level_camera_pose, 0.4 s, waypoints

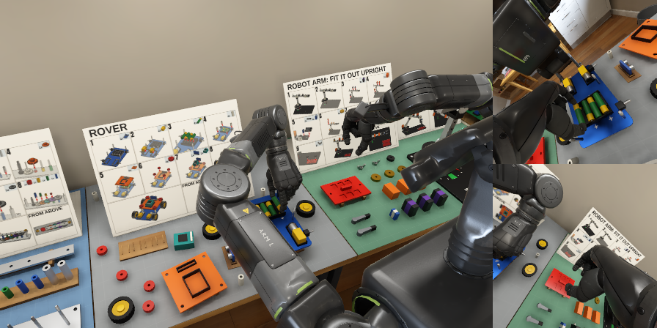R 271 515 690, 0 100 0, -38 0 92, 18, tips 15 24 124, 15 70 125, 7 43 74, -10 40 66, -21 39 59. L 88 674 648, 0 100 0, -37 0 93, 29, tips 16 -16 125, 15 -75 125, 6 -45 63, -10 -43 56, -22 -42 51. Base. Camera 758, 0 64 77, 100 0 0
R568629423500600500462500592018t500500500i500500500m500500500r500500500l500500500 L522668412500600500463500593029t500500500i500500500m500500500r500500500l500500500 B500500500

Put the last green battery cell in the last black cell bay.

R568629423500600500462500592019t500499500 L522669412500600500464500593013t501489499i501510498l501501501
